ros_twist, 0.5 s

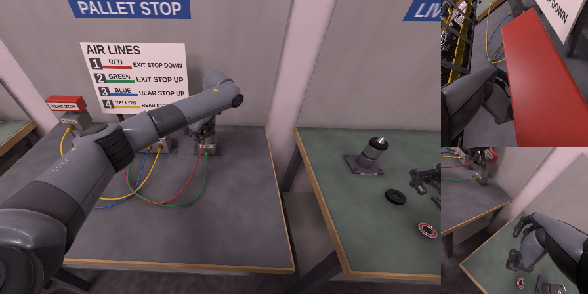R 431 -345 270, 0 1 -100, 90 44 1, 15, tips 17 24 108, 26 68 109, 6 44 75, -13 40 67. L 655 208 136, 14 -24 -96, 49 -83 28, 2, tips 17 -32 108, 25 -58 110, 6 -44 74, -13 -40 67. Base. Head 14 44. Camera 129 20 620, 70 17 -69, 24 -97 0

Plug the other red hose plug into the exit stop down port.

right_twist: {linear: {x: 0.000, y: 0.000, z: 0.000}, angular: {x: 0.00, y: 0.00, z: 0.00}}
right_gripper: {position: 0.015}
right_thumb: {thumb_x: 0.000, thumb_y: 0.000, thumb_z: 0.000}
right_index: {index_x: 0.000, index_y: 0.000, index_z: 0.000}
right_middle: {middle_x: 0.000, middle_y: 0.000, middle_z: 0.000}
right_ring: {ring_x: 0.000, ring_y: 0.000, ring_z: 0.000}
left_twist: {linear: {x: 0.012, y: 0.001, z: 0.002}, angular: {x: 0.00, y: 0.00, z: 0.00}}
left_gripper: {position: 0.000}
left_thumb: {thumb_x: 0.006, thumb_y: -0.026, thumb_z: -0.015}
left_index: {index_x: -0.001, index_y: 0.029, index_z: -0.019}
left_middle: {middle_x: 0.000, middle_y: 0.000, middle_z: -0.006}
left_ring: {ring_x: 0.000, ring_y: 0.000, ring_z: -0.006}
cmd_vel: {linear: {x: 0.000, y: 0.000}, angular: {z: 0.000}}
head: {pan: 0.00, tilt: 0.00}
